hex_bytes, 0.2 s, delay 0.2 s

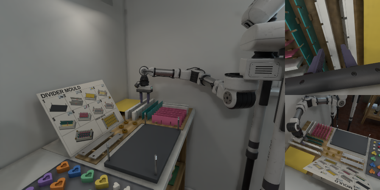R 8 320 1098, 0 100 0, -91 0 42, 42. Base. Camera 397, -1 24 97, 100 3 0

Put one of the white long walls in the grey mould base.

7DD7E090F8018197FF979800800800
